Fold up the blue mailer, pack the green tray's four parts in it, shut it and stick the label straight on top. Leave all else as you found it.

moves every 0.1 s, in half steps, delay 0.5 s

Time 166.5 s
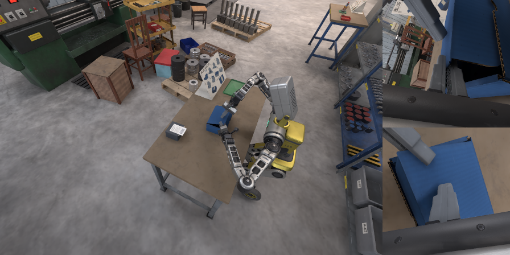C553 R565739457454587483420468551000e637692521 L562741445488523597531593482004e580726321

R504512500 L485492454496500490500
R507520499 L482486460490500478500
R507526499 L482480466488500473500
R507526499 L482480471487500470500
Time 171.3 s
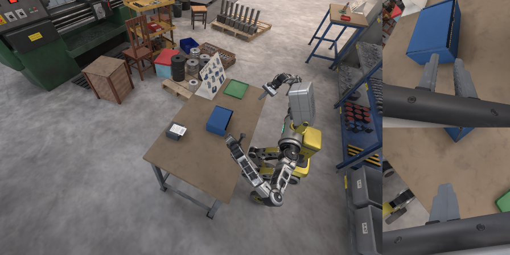C553 R643720490449585490442474577000e724706531 L574728406505547588575556465023e612723302

L466504509496490509516
L433506519490480519500
L422508525488476523500
L421506523488474523500
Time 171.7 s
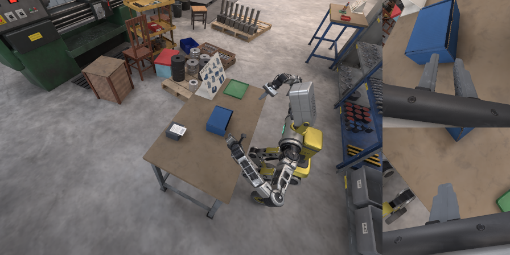C553 R643720490449585490442474577000e725706530 L574728406505547588575556465023e612723302

L422506521488474523500
L422508519487474525500
L422508519487474525500
L422506521488476523500e468488539
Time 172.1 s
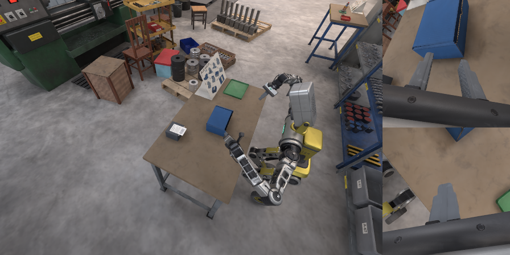C553 R643720490449585490442474577000e725706530 L564729408493552585573561469039e607722306

L422504521488476523500e470486539
L422504521487474525500e471486542
L422504519488474523500e472492545
L422502519488474523500
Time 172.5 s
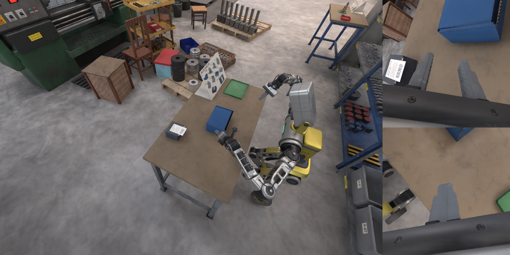C553 R643720490449585490442474577000e725706530 L550730412471556578567570475039e602722311

L420502518487474525500
L420506518487476525500
L420516518488476523500
L422528519491478522500
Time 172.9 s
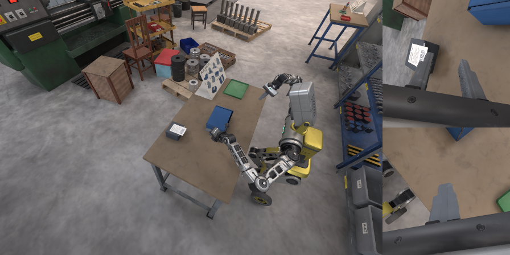C553 R643720490449585490442474577000e725706530 L532732417448556565558579479039e595719320

L432554521494484515500
L448572519
L471552512
hold
